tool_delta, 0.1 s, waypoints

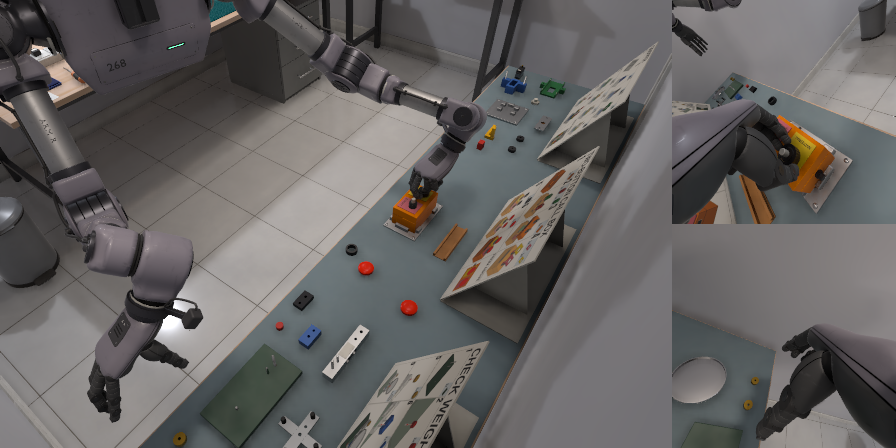R -311 681 297, 6 99 -9, -76 -2 -65, 96, tips 15 -12 123, 26 105 124, 5 106 125, -16 106 122, -40 102 103. L 222 834 907, 2 100 1, 85 -2 53, 30, tips 16 -25 124, 23 -70 125, 5 -70 126, -12 -43 56, -28 -40 51. Base. Camera 1720, -2 73 68, 100 2 0

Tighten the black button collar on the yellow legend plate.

R500500500500500500500 L501499497502500422504t499502500i500499500m500498500r500502504l500501503 B500500500
